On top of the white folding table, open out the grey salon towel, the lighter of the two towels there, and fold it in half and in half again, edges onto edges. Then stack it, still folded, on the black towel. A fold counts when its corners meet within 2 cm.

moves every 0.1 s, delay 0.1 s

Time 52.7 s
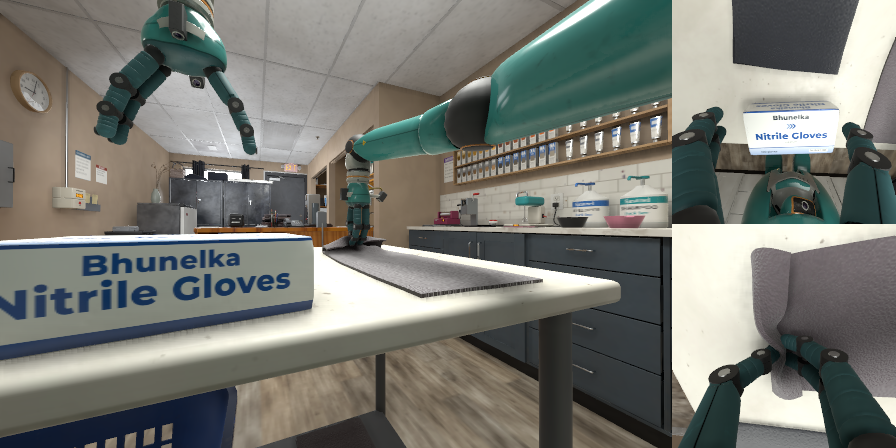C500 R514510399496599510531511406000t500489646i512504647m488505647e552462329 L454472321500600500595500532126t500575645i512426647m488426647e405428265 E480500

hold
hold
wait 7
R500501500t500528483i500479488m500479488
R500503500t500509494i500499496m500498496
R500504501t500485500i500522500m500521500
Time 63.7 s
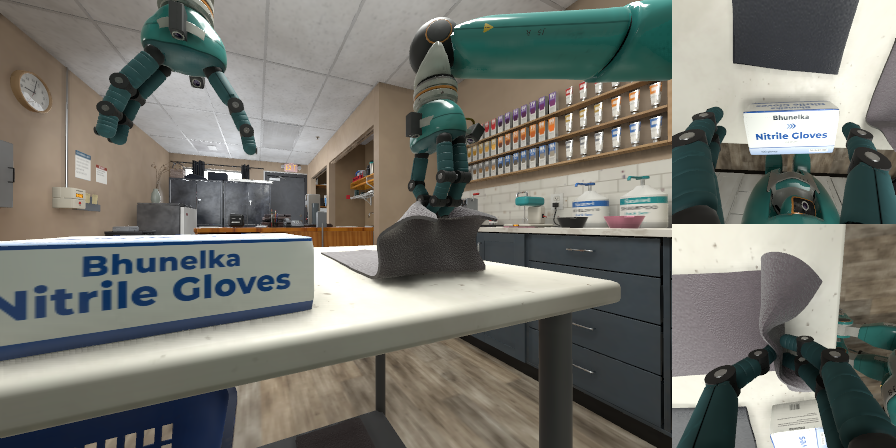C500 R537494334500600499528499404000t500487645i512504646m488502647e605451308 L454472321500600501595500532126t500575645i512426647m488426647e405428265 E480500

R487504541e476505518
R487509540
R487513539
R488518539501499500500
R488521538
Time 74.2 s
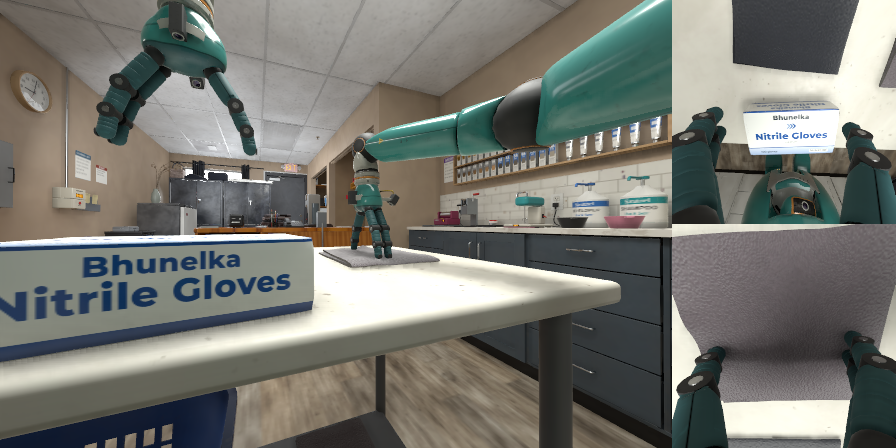C500 R520514382500600500531500405126t500424645i512573647m488574647e570463328 L454472321500600500595500532126t500575645i512426647m488426647e405428266 E480500

R511502484500517500500m500500499
R512502484500518500500
R511502484500519500500m500501500
R511502483499519500500
R512502483499518500500t500501500i500501499
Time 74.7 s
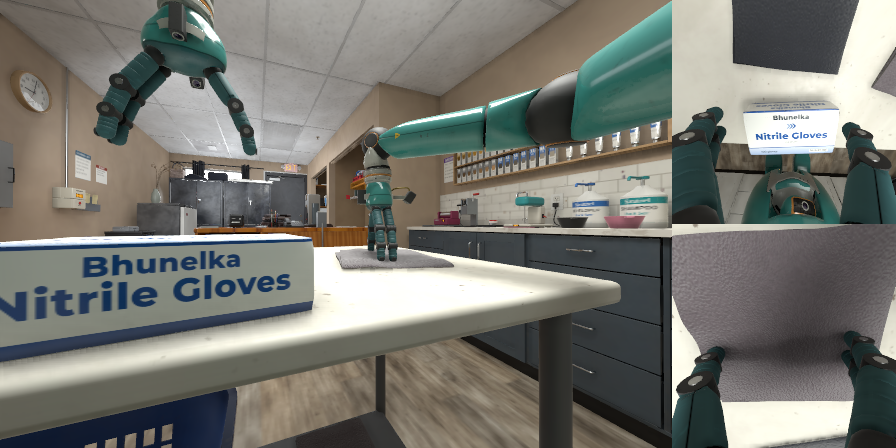C500 R525514374500600501501501400126t500424645i512573647m488574646e581462325 L454472321500600500595500532126t500575645i512426647m488426647e405428266 E480500

R512502483500518500500
R512502483500519500500t500502501m500500501
R512502483500519500500i500501500
R512502483499518500500m500500501
R512503483499518499500
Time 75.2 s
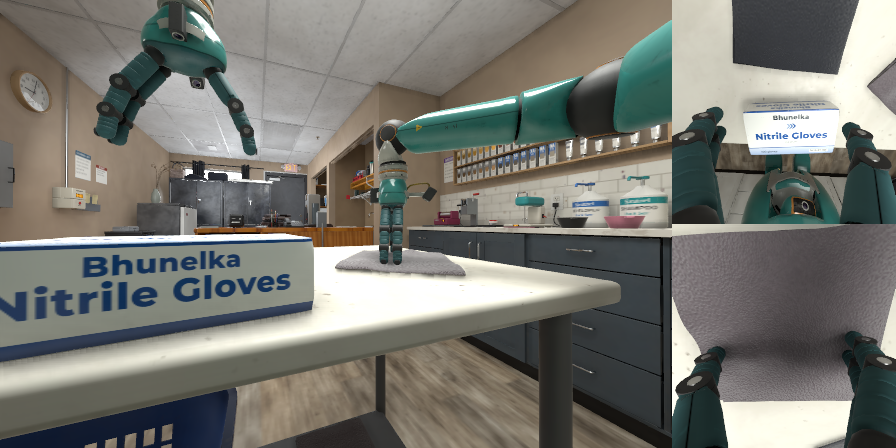C500 R531515365500600501467501406126t500425645i512574646m488574646e591461320 L454472321500600500595500532126t500575645i512426647m488426647e405428266 E480500

R512503483500519499500
R512502483500519500500
R512502483499518500500
R512503483499518500500i500499501m500499500
R512503483500518499500m500498500
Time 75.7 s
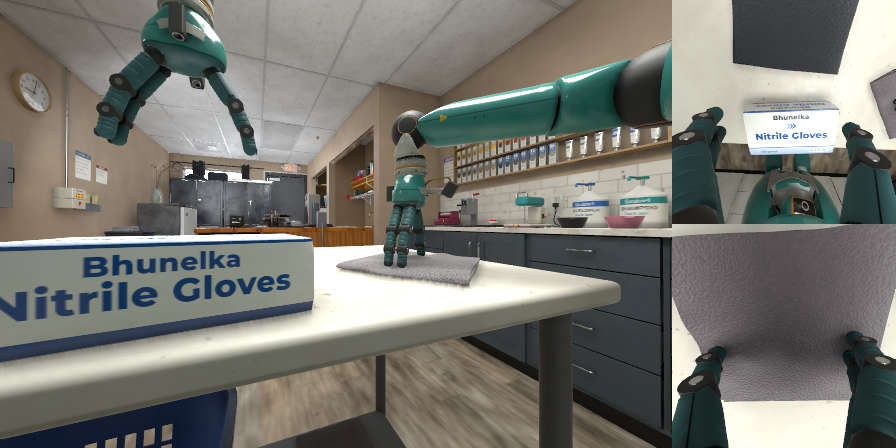C500 R537515356500600500437500422126t500425646i512575646m488575647e599459315 L454472321500600500595500532126t500575645i512426647m488426647e405428266 E480500

R512502483500518499500
R512502483499518500500
R512503483499519500500t500501500
R512503483499518499500
R510502485499515499500i500498501
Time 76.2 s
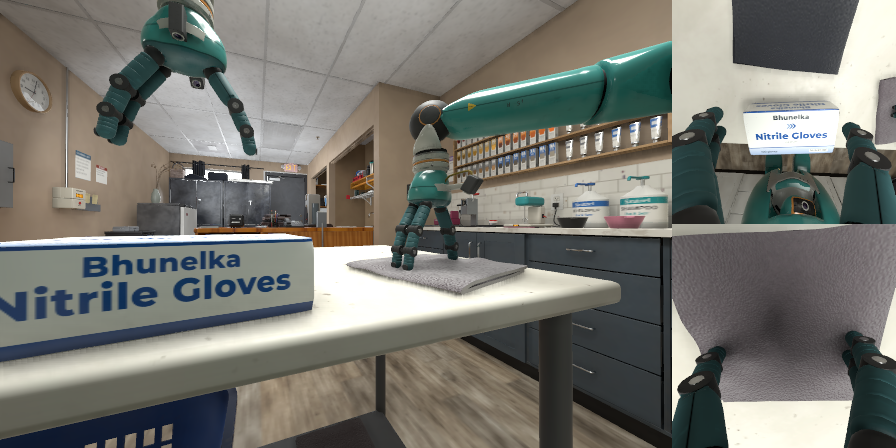C500 R543515347499600500415500448126t500425646i512575647m488574646e607458308 L454472321500600500595500532126t500575645i512426647m488426647e405428266 E480500

R508503488500512500500m500498501
R506503492500509500500
R505502494499506499500
R503502496499503499500
Ri500497500
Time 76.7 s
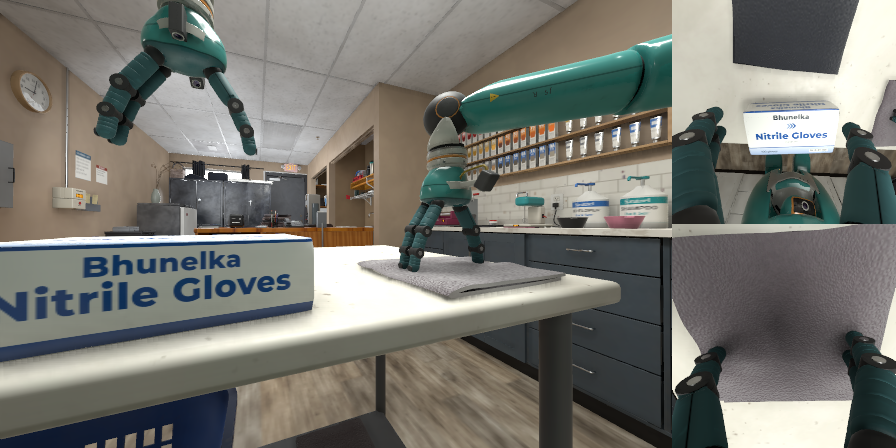C500 R547515341500600500406500466126t500425645i512575647m488574646e611457304 L454472321500600500595500532126t500575645i512426647m488426647e405428266 E480500

hold
Rm500498501
hold
R500498500500500500500t500506501i500493501m500494501
R499488499t500513500i500486500m500488500
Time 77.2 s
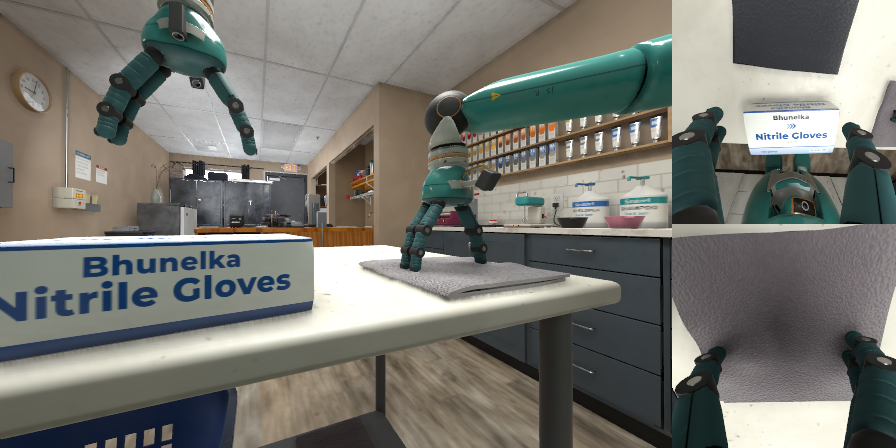C500 R547515341500600500406500467126t500425645i512574646m488574647e611457304 L454472321500600500595500532126t500575645i512426647m488426647e405428266 E480500

R496478498500500499500i500487500m500489500
R486470494t500509499i500489499m500490499
R478467491t500506500i500488500m500490500
R476471491t500505500i500487500m500489500
R479478493t500506500i500487500m500489500
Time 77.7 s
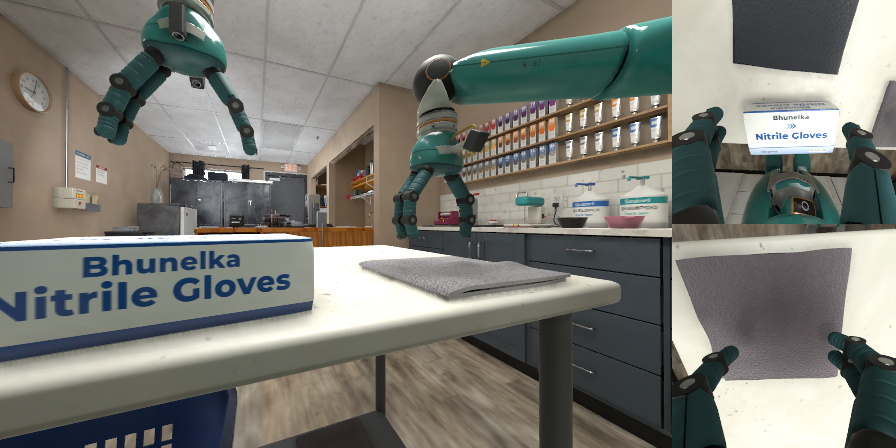C500 R540501338500600500406501467097t500441646i512554646m488556647e608454307 L454472321500600500595500532126t500575645i512426647m488426647e405428266 E480500

R484485495t500507499i500488500m500489499
R489490496t500508500i500488501m500489500
R495495498t500508500i500488500m500488500
Rt500509500i500495500m500488500
R500500500t500509500i500495500m500489500
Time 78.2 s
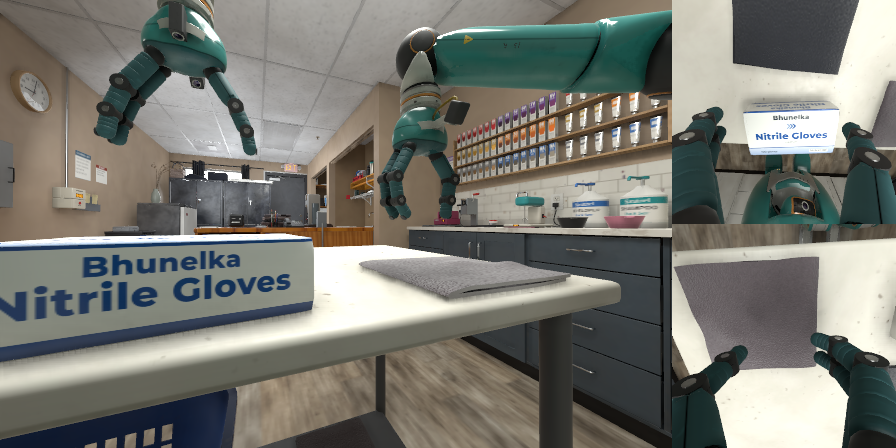C500 R534495336501600500406501467069t500451646i512535647m488540647e602453311 L454472321500600500595500532126t500575645i512426647m488426647e405428266 E480500

Rt500509500i500496500m500495500
Rt500511500m500497500
Rt500508499i500493499m500493499
Rt500501500i500499500m500499500
Rt500503500i500498500m500498500
